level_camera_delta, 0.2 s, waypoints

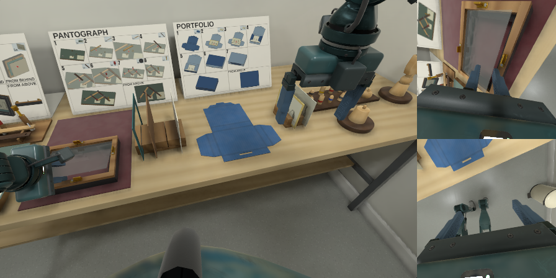R 196 233 303, 0 100 0, 99 0 10, 110. L -387 424 310, -15 79 60, 21 62 -76, 28. Base. Camera 489, 0 70 71, 100 0 0

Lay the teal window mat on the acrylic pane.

R500500500 L503490490492500498500 B500500500
